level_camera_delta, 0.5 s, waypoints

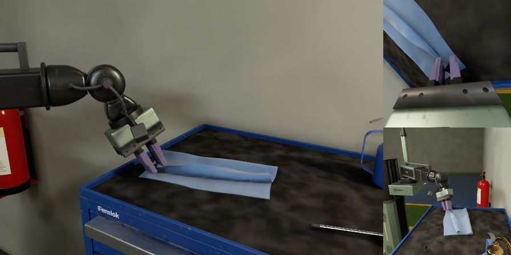R -74 287 641, 46 89 3, -75 41 -52, 14. Camera 1277, 0 31 95, 100 0 0

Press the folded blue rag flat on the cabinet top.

R500499503475507503512
